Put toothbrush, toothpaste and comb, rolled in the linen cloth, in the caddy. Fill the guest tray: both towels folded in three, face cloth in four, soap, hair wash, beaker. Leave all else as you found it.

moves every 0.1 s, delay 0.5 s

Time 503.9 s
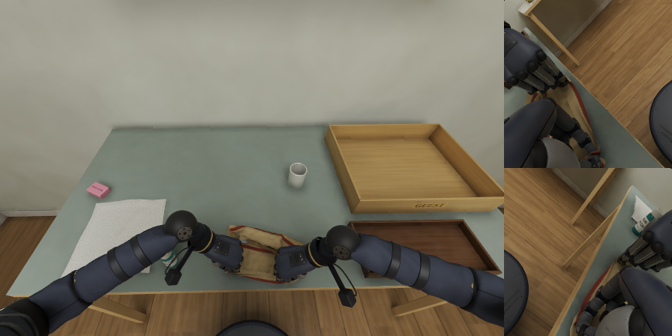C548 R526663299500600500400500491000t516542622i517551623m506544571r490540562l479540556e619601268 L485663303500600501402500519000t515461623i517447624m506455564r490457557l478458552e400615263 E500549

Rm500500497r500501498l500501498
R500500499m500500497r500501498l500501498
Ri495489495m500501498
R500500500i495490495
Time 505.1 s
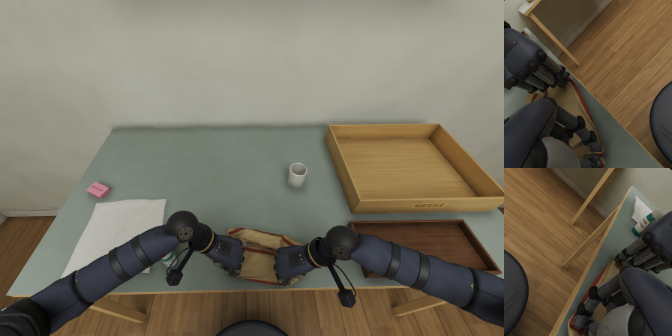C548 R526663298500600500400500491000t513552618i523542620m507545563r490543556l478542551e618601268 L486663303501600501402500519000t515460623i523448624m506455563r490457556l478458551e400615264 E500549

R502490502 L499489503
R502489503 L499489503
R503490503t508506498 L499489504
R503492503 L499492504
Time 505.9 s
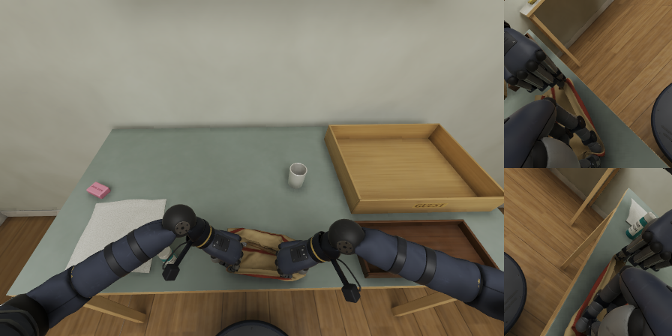C548 R527657300500600500400500491000t509552618i519542621m507545563r490543556l478542551e620599270 L485657305501600501402500519000t514460623i523448624m506455563r490457556l478458551e399614266 E500549

hold
R501499500 L500498501
R501497500 L500496502
R500495501 L501493504
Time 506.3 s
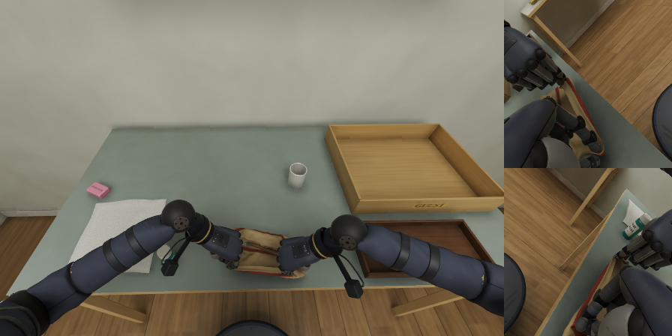C548 R527655301500600500400500491000t510552618i520543621m507545563r490543556l478542551e620598270 L485656306501600501402500519000t514459623i523448624m506455563r490457556l478458551e399613266 E500549

R500494502 L502490505500501500500
R500492503t505490506i496513504m500499511r501497510l501497509 L503488507
R500491505i496513505 L504488508500501500500
R500491507500501500500t505492505 L505488509
R500492508500503500500t506496504 L504490511
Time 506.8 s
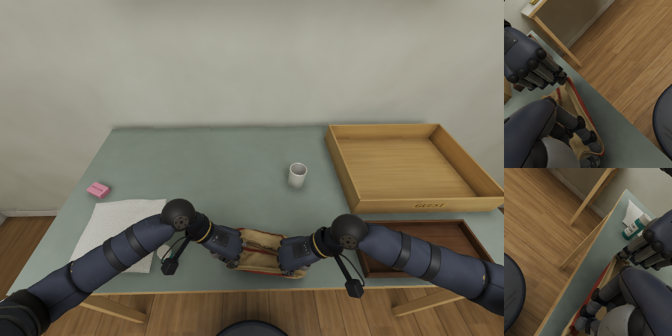C548 R527654301500600500400500491000t510553618i520543621m507545563r490543556l478542551e620597270 L485654306501600500402500519000t514459623i523448624m506455563r490457556l478458551e400613268 E500549

R501492509500504500500 L504491513
R502492511500504500500t507496502i499502501 L504492513
R503493513500504500500t508505498i501493497m500499498r500501498l500501498 L504492514
R503494514500505500500t509512494i502486493m500500497r500500497l501500497 L504492516
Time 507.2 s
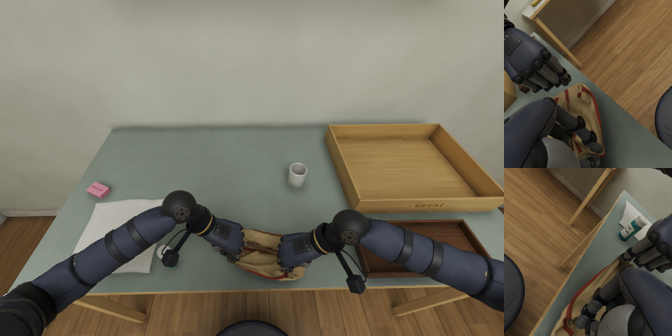C548 R527650303501600500400501491000t508550621i518547623m507544572r490540565l479539559e620596272 L486649310501600501402500520000t514459623i523448624m506455563r490457556l478458551e402613272 E500549

R504495515500505500500t509513494i502486493m500500497l501500497 L504493517
R504496515500504500500m500500497r500500497l501500497 L503495516
R504497515500504500500i501491495m500500497r499500497 L504497516
R504498515500504500500m500500497l500500498 L504498516
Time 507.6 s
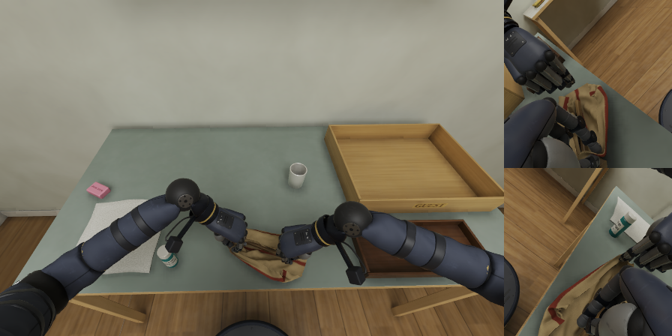C548 R528647307501600500400501497000t508551622i518548623m506544574r491540566l479539560e621595273 L488646315501600500402500520000t514459623i523448624m506455563r490457556l478458551e405612277 E500549

R504500514m500500497r500500497l500500498 L504500516
R504502513m500500497l500500498 L505502516
R503504513m500500497r500501497l500501498 L504503517
R503505514m500500497l500501498 L504504516
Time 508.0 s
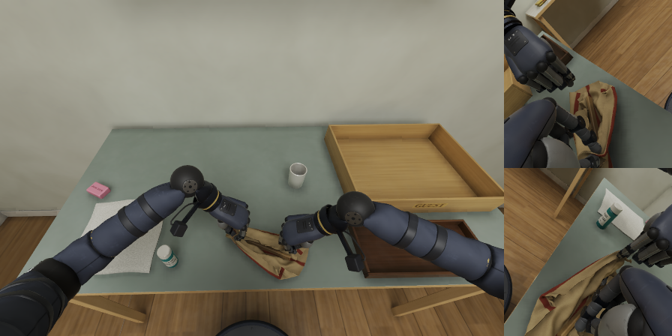C548 R529645314500600500400500504000t509553620i519542621m506545571r491540562l479539556e620595275 L489643322501600500402501520000t514459623i523448624m506455563r490457556l478458551e408611282 E500549

R503505514m500500497 L504506515
R504506513r500501499l500501499 L504507514
R504507511m500500498l500501499 L503508513
R503507510m500499498r500501499l500501499 L503509512
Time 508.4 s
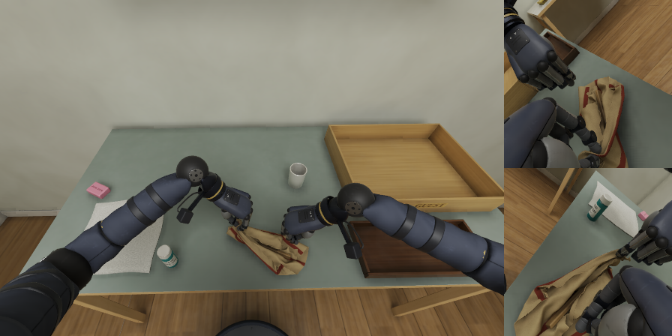C548 R531645320500600499400500506000t508553620i519541621m506546568r491540559l479539553e619595277 L491643329501600500402501520000t514459623i523448624m506455563r490457556l478458551e412610287 E500549

R502509509r499501499l500501499 L503511510
R502511508r499501499 L502513510
R502513506m500499498r500502499 L501515508
R502514505r500501500 L501516506
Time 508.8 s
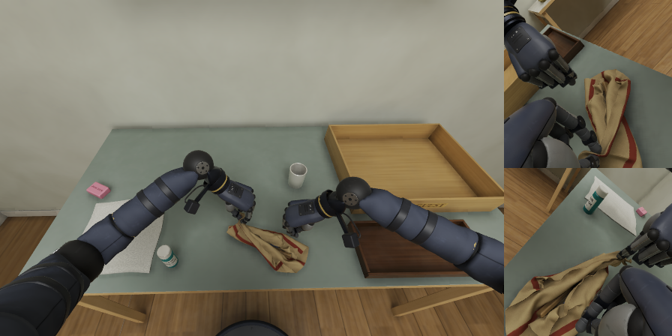C548 R532648326501600499400501506000t508553620i519541621m506547566r490541557l478541552e618596278 L493646336501600500402500520000t514459623i523448624m506455563r490457556l478458551e416609290 E500549

R501514503 L501516503
R500514501 L501515501
R499512500 L500514500
R499510500 L500512500
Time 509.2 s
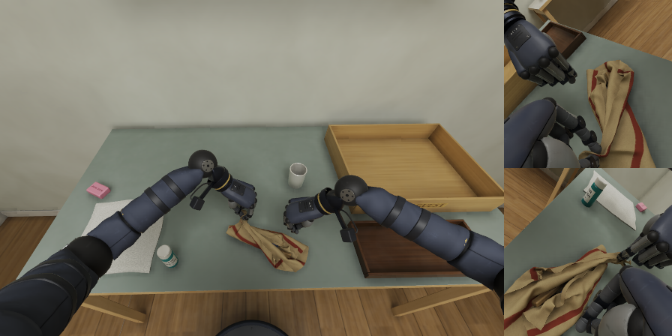C548 R533652329500600499400500506000t508553620i519541621m506547565r490542556l478542551e616597279 L494651341501600500402501520000t514459623i523448624m506455563r490457556l478458551e419610291 E500549

R500507500 L500509500
R501505500 L499507500
hold
Lt503484494
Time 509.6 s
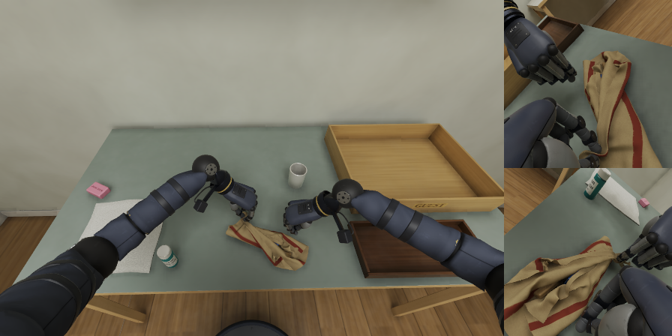C548 R534658330500600499400500506000t508553620i519541620m506546564r490543556l478542551e614599279 L494658342501600500402501520000t514459623i523448624m506455563r490457556l478458551e421611291 E500549

hold
hold
Li497515493
hold
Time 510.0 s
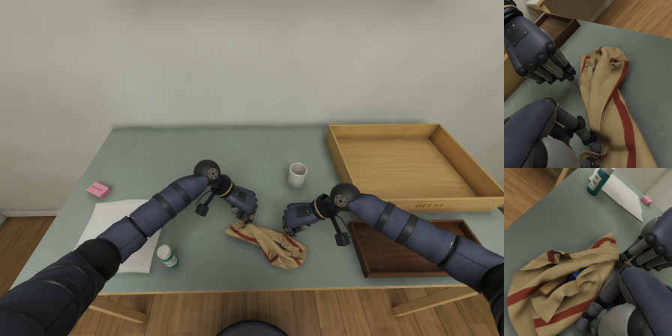C548 R534661331501600499400501506000t508553620i519541620m506546564r490543556l478542551e614600279 L494662342501600500402500520000t514459623i523448624m506455563r490457556l478458551e421612290 E500549

hold
Li493509496
Lt506491496i494508496
Li496511495
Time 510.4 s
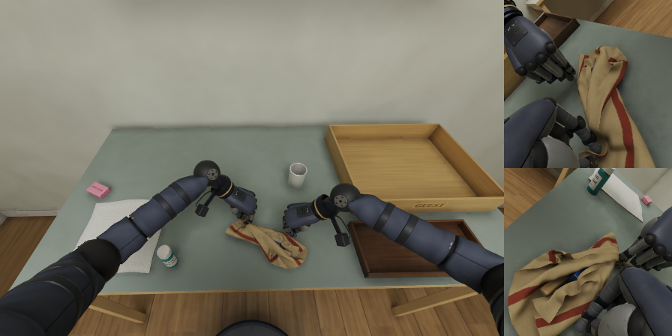C548 R534661331500600500400501506000t508553620i519541620m506546564r490543556l478542551e614600279 L494662342501600501402500520000t513458622i523448624m506455563r490457556l478458551e421612290 E500549

Li501514493
Lt512490497
hold
hold
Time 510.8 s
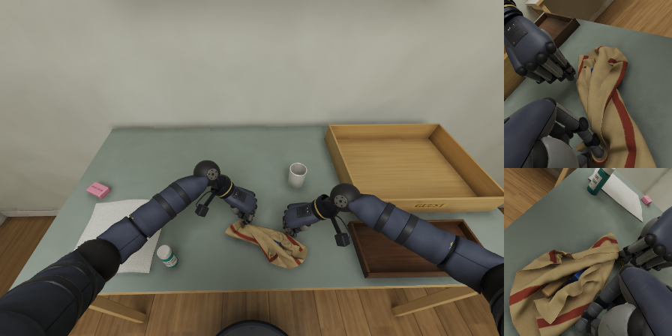C548 R534661331500600500400501506000t508553620i519541620m506546564r490543556l478542551e614600279 L494662342501600501402500520000t507451620i521451623m506455563r490457556l478458551e421612290 E500549

hold
hold
hold
hold
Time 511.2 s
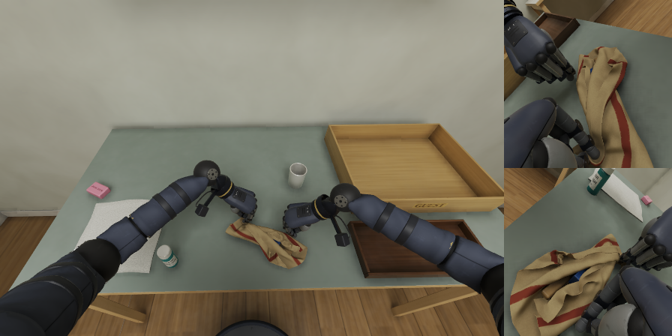C548 R534661331500600500400501506000t508553620i519541620m506546564r490543556l478542551e614600279 L494662342501600501402500520000t505452619i519454622m506455563r490457556l478458551e421612290 E500549

R500498499t508509496i501494497m500499499
R500496499t508501500i500501501m500498502r500498502l501499503
R501493500t507486504i498514504m500497507r500498506l501497505
R502490499t506484504i497515504m500499506l500499506
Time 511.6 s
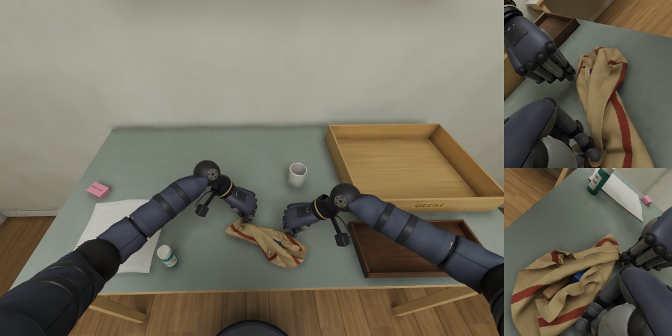C548 R534661331500600500400501506000t508553620i519541620m506546564r490543556l478542551e614600279 L494662342501600501402500520000t505451619i519456621m506455563r490457556l478458551e421612290 E500549

R501488499t506477504i496523504m500500503r500499504l500499503
R500487498500501500500t507485504i497515504m500500505r500500502l500500502
R498486496500505500500t506482503i497518503m500500502r500500502l500500502
R495486493500509500500t501495501i499505501m500500502r500500502l501500502
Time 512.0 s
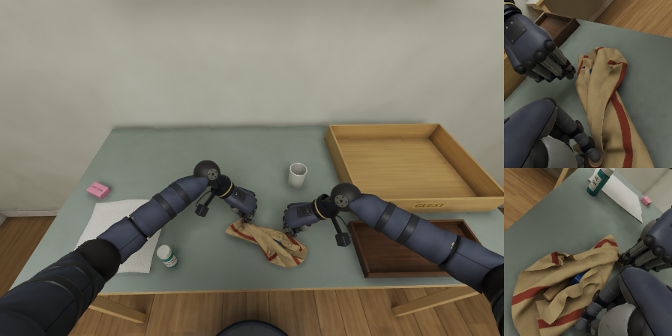C548 R534659330500600500400500506000t509551620i519543621m506544566r490541558l478540553e614600279 L494662342501600501402500520000t505451619i519456621m506455563r490457556l478458551e421612290 E500549

R490487488500512500500t501488500i500512500m500500501r500500502
R486489484500512500500t501497500i500503500r500500502l501500501
R484491483500511500500t501491500i500509500
R484492484500510500500t500497500i500503500
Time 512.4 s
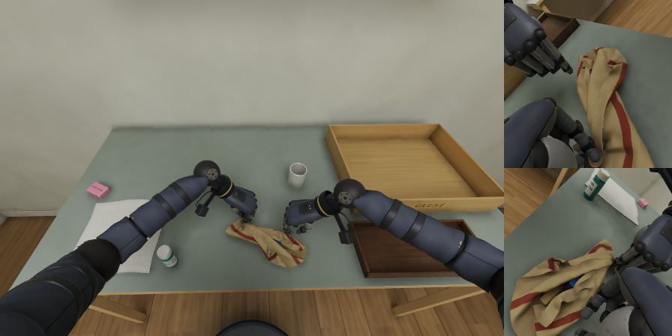C548 R534654329500600500400500510006t515532624i515562625m506544573r490541563l478540557e616598278 L494662342501600500402500520000t505450619i519456621m506455563r490457556l478458551e421612290 E500549

R487494487500507501500t500489500i500511500
R491496491500504501500t500488500i500511500l500499501
R495498495500502500500t500490500
hold
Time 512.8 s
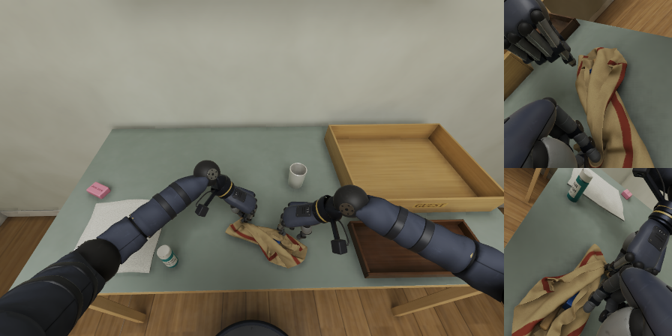C548 R529649323501600500404501526019t515523624i515570625m506544574r490541565l479540559e618598275 L494662342501600501402500520000t506450619i519457621m506455563r490457556l478458551e421612290 E500549

hold
hold
hold
Ri500501500m500500501
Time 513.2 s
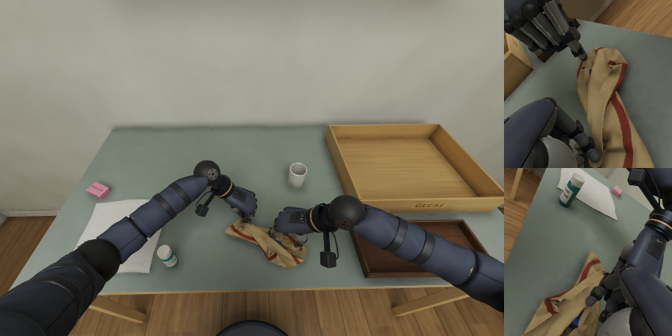C548 R525647319500600500406500534038t515511624i515583626m506544574r490541566l479539560e617600274 L494662342501600501402500520000t506450619i519457621m506455563r490457556l478458551e421612290 E500549

Rt500495501i501506501m499500510
Rt500488501i504514501m499511532
Rt500482499i506517499m499540547
Rt500484498i504513498m501553539 Li500506497
Ri505507498m501549518 Li500502499
Rm501528502
Rm500513499
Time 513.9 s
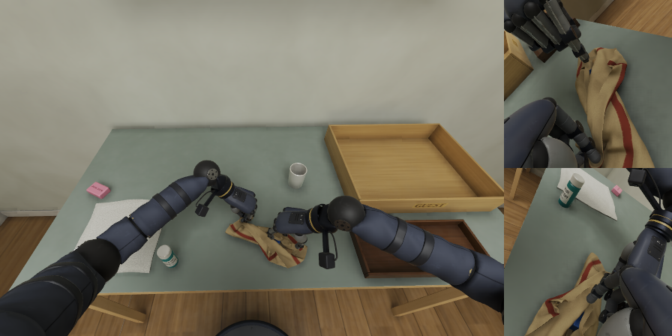C548 R525647319500600500406500534045t515506625i516588626m506543580r490541566l479539560e617600274 L494662342501600501402500520000t506449619i519458620m506455563r490457556l478458551e421612290 E500549

hold
hold
R497500498500501500500t500502501i500499500m500497500
R494500495t500508502i500496501m500496500
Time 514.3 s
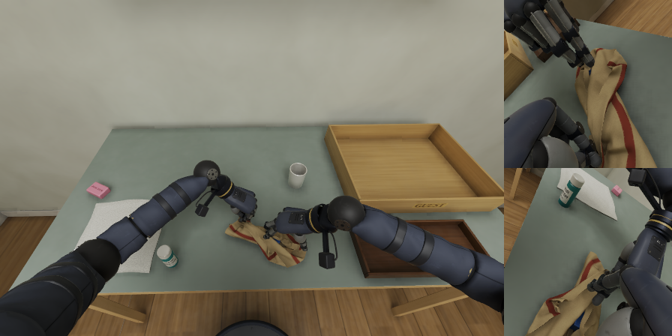C548 R525647319500600500406500534096t515489623i522604625m506599626r490541566l479539560e617600274 L494662342501600501402500520000t511447618i520462618m506455563r490457556l478458551e421612290 E500549

R490501492500502500500t500507501i500496500m500495500
R488502491500503500500t500508501i500495499m500492500
R489504491500503500500t500510500i500495499m500488500e494507500
R491506492500503500500m500488500
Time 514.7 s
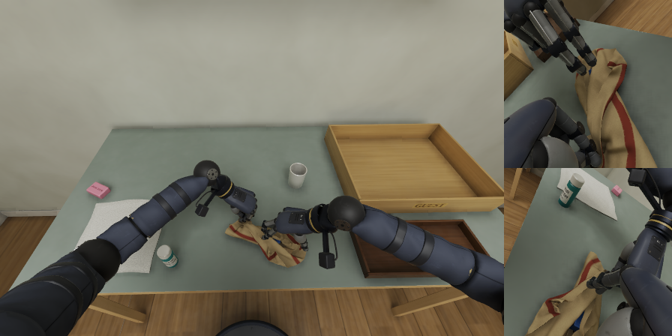C548 R525647319500600500406500534096t515488623i524604625m506606625r490541566l479539560e616601273 L494662342501600501402500520000t510446618i520462618m506455563r490457556l478458551e421612290 E500549

R492507493500504500500i500492499m500488500
R493508494500504500500t500504498i500490499m500488500
R496510496500503500500t500509500i500490500m500488500
R498512498500502500500t500511500i500489500m500495500
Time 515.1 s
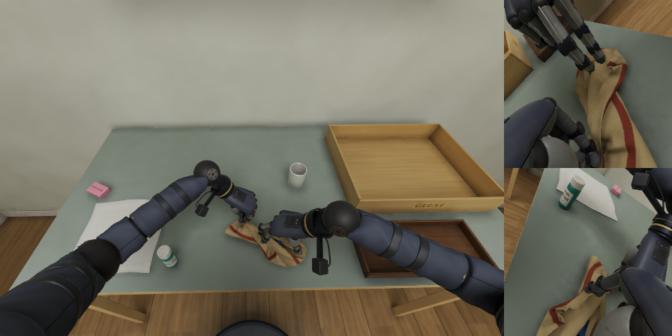C548 R520648316500600500407500537086t515496625i523595627m506598625r490541566l479539560e614604273 L494662342501600501402500520000t510446618i520462618m506455563r490457556l478458551e421612290 E500549

R499512499t500511500i500495500m500495500
R500511499t500503500i500495500
R500507499t500503500
hold
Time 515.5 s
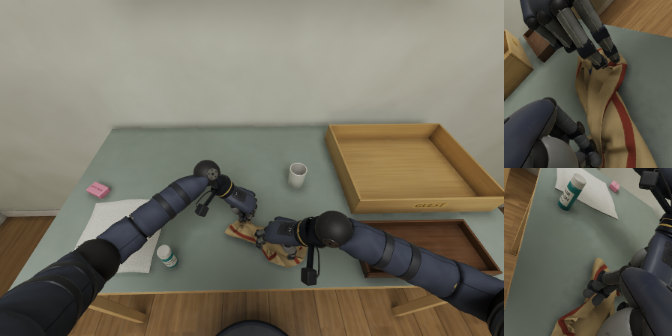C548 R517651313500600500409500542063t515506624i523585625m506582625r490541566l479539560e612607271 L494661342501600501402500520000t510446618i520462618m506455563r490457556l478458551e421612290 E500549

R500500500t501509499i500495499m500496499r500500499l500501498
Rt500502500i500498500m500499500r500500501l500500499
Ri500501500m501501500
Rr500500501l501500501
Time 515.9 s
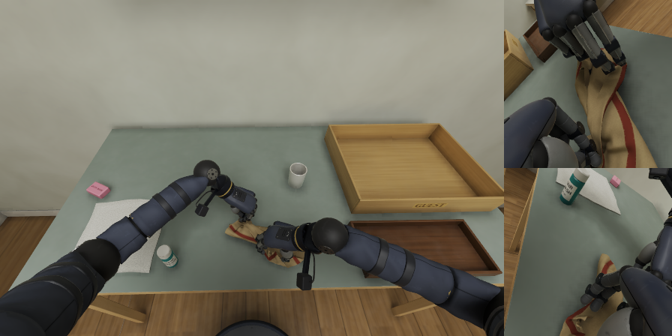C548 R517656312500600500410500543046t515516625i523577625m506576625r490541566l479539560e611608270 L494661342501600501402500520000t510446618i520462618m506455563r490457556l478458551e421612290 E500549

R500501500
R500502500
R499504500
R499505500
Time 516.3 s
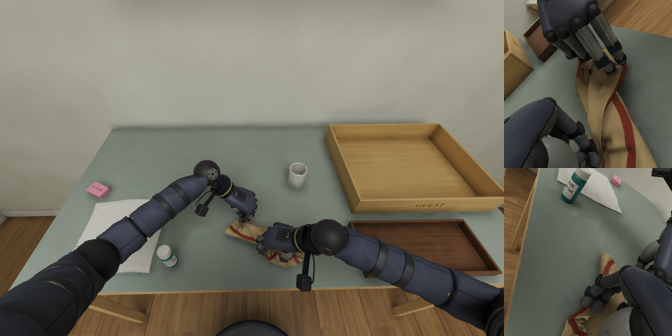C548 R517656312500600500410500543040t515519624i523574625m506575625r490540566l478539559e611608270 L494661342501600501402500520000t510446618i520462618m506455563r490457556l478458551e421612290 E500549

R500507500
R501508500
R501508500
R500508500
R500507500
